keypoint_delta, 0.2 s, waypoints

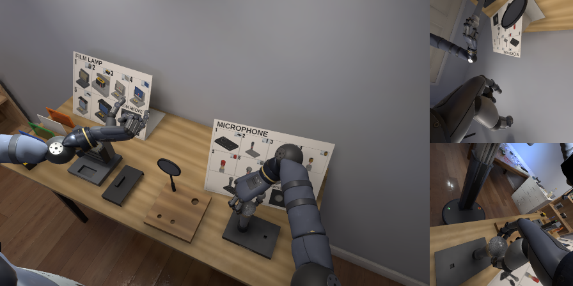R 108 778 367, 1 100 0, -95 1 -31, 44, tips 15 16 124, 24 75 125, 6 75 125, -10 40 62, -21 39 56. L -228 555 566, 39 -31 87, -89 -36 27, 39, tips 16 -10 124, 15 -84 125, 6 -43 74, -10 -40 66, -22 -40 59. Camera 1776, 1 78 62, 100 -1 0

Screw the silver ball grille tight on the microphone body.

R500500499487500481511500522t502525495i498487498m500487496r500500498l501501498 L500500499504501500496498502t500500500i500500500m500500500r500500500l500500500
